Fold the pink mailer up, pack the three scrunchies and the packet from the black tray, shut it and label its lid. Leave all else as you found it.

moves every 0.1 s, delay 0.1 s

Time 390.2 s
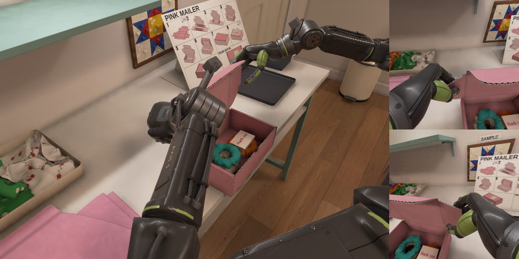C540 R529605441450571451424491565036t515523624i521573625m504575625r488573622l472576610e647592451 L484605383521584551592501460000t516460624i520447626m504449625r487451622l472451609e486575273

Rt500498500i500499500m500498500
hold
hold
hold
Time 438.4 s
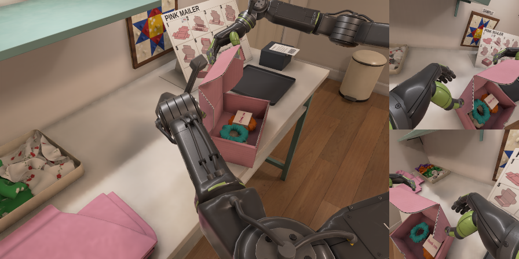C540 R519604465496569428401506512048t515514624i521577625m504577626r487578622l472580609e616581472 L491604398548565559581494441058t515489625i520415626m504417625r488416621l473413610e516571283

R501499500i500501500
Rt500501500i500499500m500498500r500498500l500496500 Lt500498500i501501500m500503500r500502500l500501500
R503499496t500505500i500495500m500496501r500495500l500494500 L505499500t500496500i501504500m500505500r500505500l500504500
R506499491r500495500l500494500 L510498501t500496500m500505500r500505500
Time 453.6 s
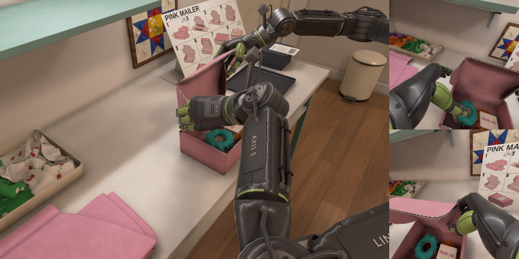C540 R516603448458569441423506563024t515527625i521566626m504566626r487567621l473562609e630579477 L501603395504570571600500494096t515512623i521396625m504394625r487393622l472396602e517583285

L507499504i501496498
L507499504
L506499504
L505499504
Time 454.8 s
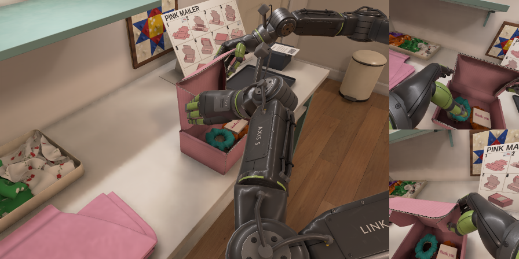C540 R516603448458569441423506563024t515527625i521566626m504566626r487567621l473562609e630579477 L507603401504570571600500495096t515513623i521395624m504394625r487393622l472396602e516584291

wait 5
Li501497498
hold
hold
Li502496498
Li502495498
hold
Li501495497
Li501496498
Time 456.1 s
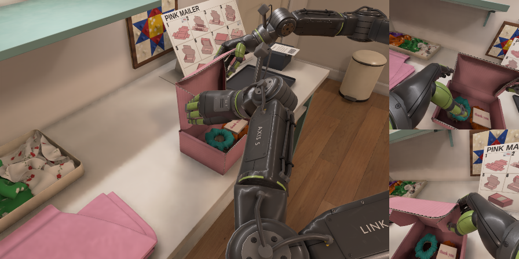C540 R516603448458569441423506563024t515527625i521566626m504566626r487567621l473562609e630579477 L507603401504570571600500495096t515513623i522393624m504394625r487393622l472396602e516584291

hold
R502499498501500501500 L502499499
R503499497502500502500 L503500498
R505500496504500504500 L505502496e501498497
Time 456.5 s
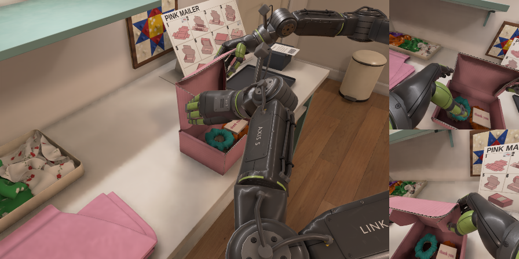C540 R516603448457569442422505563024t515527625i521566626m504566626r487567621l473562609e630579477 L507603400504570571600500495096t515513623i521392623m504394625r487393622l472396602e516584291

R506501495505500506500 L506503495
R508502494505500507500 L507504495500500501500
R508502493506500508500 L508505494501500501500
R509503492506500508500 L508505494i500498498
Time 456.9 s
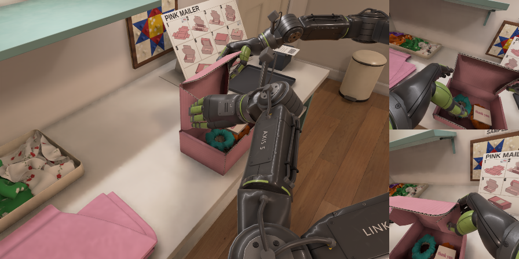C540 R518604446452569446422495563024t515527625i521566626m504566626r487567621l473562609e634580478 L509604399503570571600501495096t515513623i522392623m504394625r487393622l472396602e516584290

R509503492507500509500 L507505494501501501500
R509504492507500509500 L508506494
R509504492507500509500 L508506494500500501500
R508504493506500509500 L508507494500500501500
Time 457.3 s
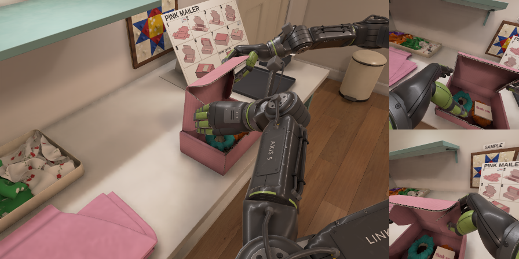C540 R521605444443568453424479562024t515527625i521566626m504566626r487567621l473562609e639585477 L512607396502569572600502494096t515513623i521392623m504394625r487393622l472396602e518587287

R508504493506500509500 L507508494501500501500
R507505494506500508500 L506507496i500498499
R506505495505500506500 L506506497
R505504496504500505500 L504504498
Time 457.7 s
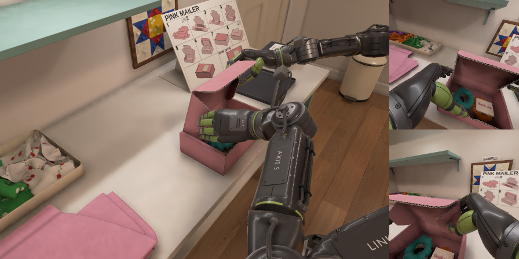C540 R524606441434563460428462558024t515527625i521567626m504566626r487567621l473562609e644591475 L515610394501569573600504495096t515513623i521392623m504394625r487393622l472396602e519589285

R504504497503500504500 L503503498
R503503498
hold
hold
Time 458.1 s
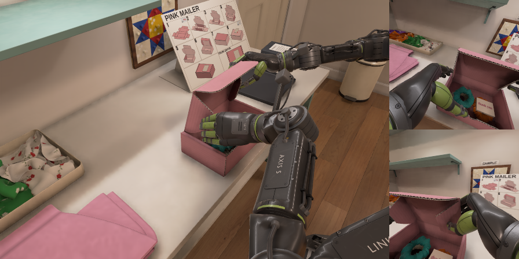C540 R526607440431562462430457557024t516528625i521568626m504566626r487567621l473562609e646595474 L516612393501569573600504495096t515513623i521392623m504394625r487393622l472396602e520590284

hold
L501499500i501499499
Rt500503499i500494498m500499499
Rt500507498i500492498m500498499
Rt500511497i500490497m500497499r501499500
hold
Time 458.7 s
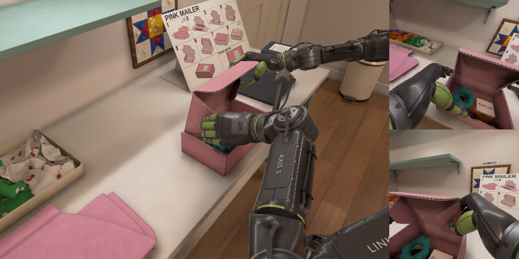C540 R526607440431562462430457557022t516529624i521567626m504565625r487567621l473562609e647595474 L516612393501569573600504495096t515513623i521393624m504394625r487393622l472396602e520590284

Rm500497499 Li501497498
Rt501505499i500491498l500499500
hold
Rt501505499 Li500496498
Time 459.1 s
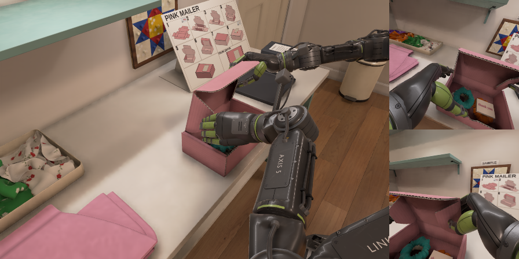C540 R526608440431562462430457557014t516534623i521564625m504563624r488566621l473562609e646595474 L516612394501569573600504495096t515513623i521393624m504394625r487393622l472396602e520590284

Rt500505499l500499500
Ri499492498m500499500
Li501496498
Li501496498
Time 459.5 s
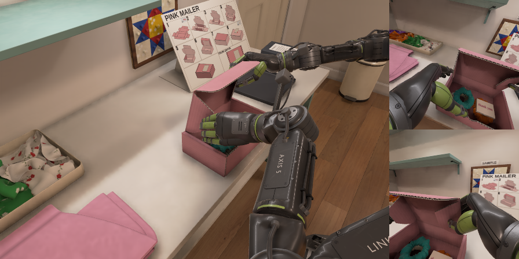C540 R526608441431562462430457557013t516535623i521563625m504562624r488566621l473561609e646595474 L516612394501569573600504495096t515513623i521393624m504394625r487393622l472396602e520590284

Rt500505499i500491498m500498500l500499500 Li501496498
Li501496498
R500501499501500501500 Li501496498
R501502498502500502500t500506499l500499500 L502501499501500501500
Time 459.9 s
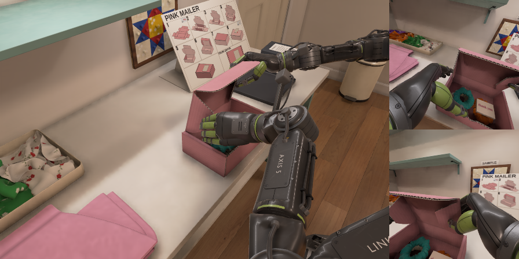C540 R526608441431562462430457557011t516535623i521562625m504560624r488566621l473560609e646595474 L516612394501569573600504495096t515513623i521392623m504394625r487393622l472396602e520590284

R503503496502500503500i499492498m500499500 L503502498
R504503495503500504500t499505499i499491498l500499500 L504504497
R505504494504500505500i499493498m500498500l500499500 L504505497500501501500
R506504494505500505500t498501499 L504506497
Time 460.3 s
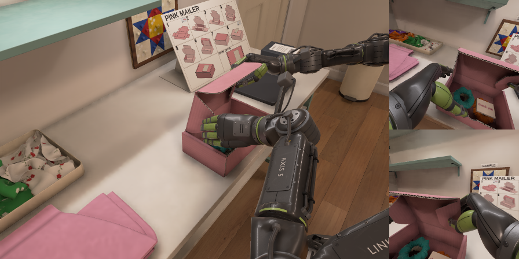C540 R526608440428560464432452556008t517538623i521562626m504560625r488566621l472559609e648598472 L516613393500568573600505495096t515513623i521392623m504394625r487393622l472396602e520591284

R506505494505500505500t498499500i500495498m500499500 L504506497501500501500i501497498
R506505494505500506500t498498501m500501500e507512493 L504506497e501501497
R506505494505500506500m500501500 L504506497
R505504495504500505500i500495499 L503504497i500498498
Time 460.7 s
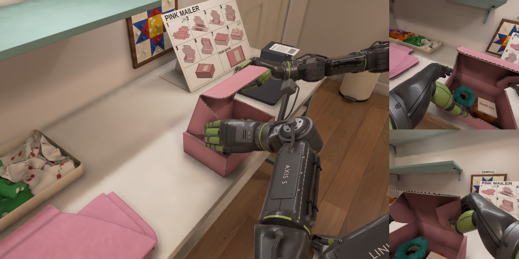C540 R528610438423556469437443552010t515535624i521562625m504559625r488566621l472558609e651603470 L518616392500567574600506495096t515513623i522392623m504394625r487393622l472396602e521593282

R504504496503500503500t500501499 L502504498
R502503497502500502500t501500499i500495499
Ri500495499
Rt501502500i500493498 L501499500
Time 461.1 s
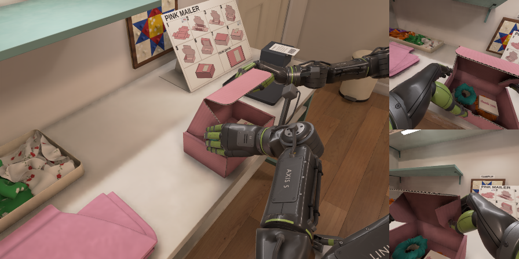C540 R530611437421554471440437549013t515534624i521563626m504561625r488566621l472558609e653607467 L519618391499567574600506495096t515513623i521392623m504394625r487393622l472396602e522593282

Rt501506499i499490497m500498499
R501500499t501508498i499489497 L501499500501501501500
R501501499i499490497m500498499 L501500499
R502502498501500501500t500504499i500493498 L502501498500500500500
